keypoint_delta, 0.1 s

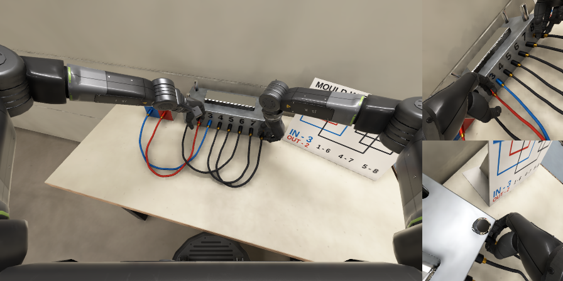R 215 535 440, -37 91 19, 88 40 -23, 13, tips 16 33 124, 23 60 126, 7 61 125, -10 43 56, -22 42 51. L -62 484 463, 0 100 0, -56 0 -83, 34, tips 15 -22 124, 24 -71 126, 6 -71 125, -10 -40 66, -21 -39 60. Base. Head 0 52. Camera 591, 0 79 61, 100 0 0

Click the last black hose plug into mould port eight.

R500498502512506498489496504t504523491i498488496m499490495r500500500l501500500 L500500500498500497503500505t500500500i500500500r500500500l500500500 B500500500
